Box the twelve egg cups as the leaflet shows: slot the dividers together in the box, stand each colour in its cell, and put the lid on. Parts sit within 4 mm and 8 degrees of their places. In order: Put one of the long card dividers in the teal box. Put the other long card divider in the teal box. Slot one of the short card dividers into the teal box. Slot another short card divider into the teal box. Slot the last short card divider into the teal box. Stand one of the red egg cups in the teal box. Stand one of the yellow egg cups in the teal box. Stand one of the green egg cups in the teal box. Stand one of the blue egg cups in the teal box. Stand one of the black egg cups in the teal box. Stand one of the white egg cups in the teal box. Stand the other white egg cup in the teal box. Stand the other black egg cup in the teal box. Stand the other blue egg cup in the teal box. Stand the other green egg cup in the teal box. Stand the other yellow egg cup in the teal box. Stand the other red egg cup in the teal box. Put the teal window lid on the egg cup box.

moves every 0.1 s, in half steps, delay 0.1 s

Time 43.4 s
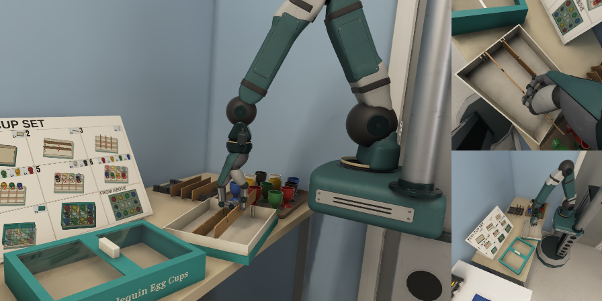C509 R519569462558579481425561525000t519557617i524562598m504569605e557434464

hold
R500502502
R501504506
R502508508
R504512507
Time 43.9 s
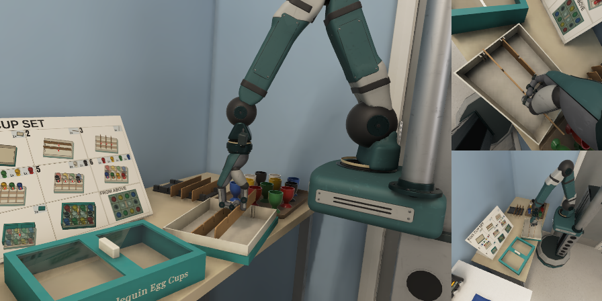C509 R519569463558579481425561525000t519557617i524562598m504569605e556434465

R503514503
R502516500
R502516498
R502514500
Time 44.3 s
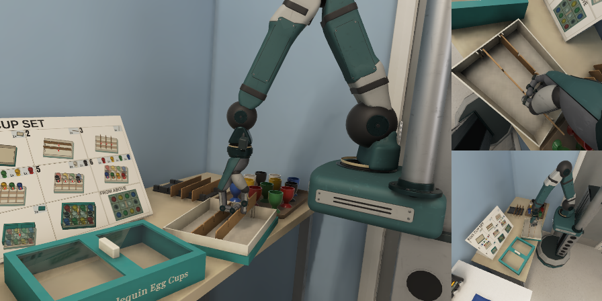C509 R520572463558579481425561525000t519558617i524562598m504569605e553435465

R500514500
R500514500
R500514498
R500514500t501506497i500501502
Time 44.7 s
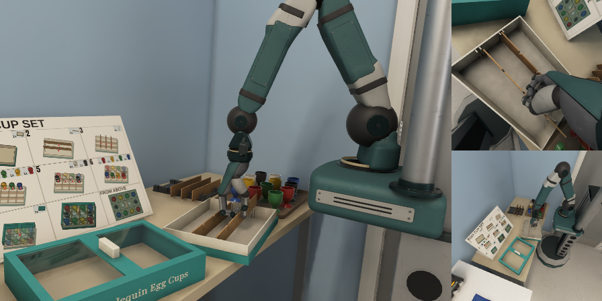C509 R520575463558579481424561525000t518557617i524560596m504568605e551436465

R500508500t502506497
R500502500t502506497
R500500500t502505497
R500498500
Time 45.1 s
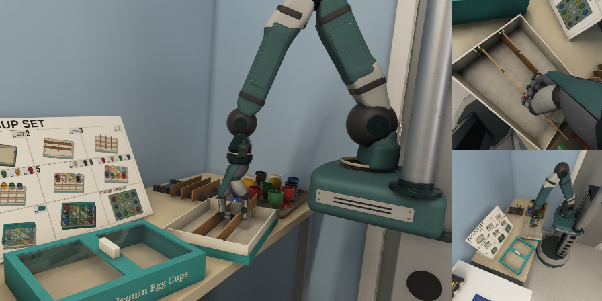C509 R520576463558580481424561525000t519556618i523560595m504568605e550437465

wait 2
Rt501505497
hold
Rt500505497
R500500500499500496500
R500498498499500494500
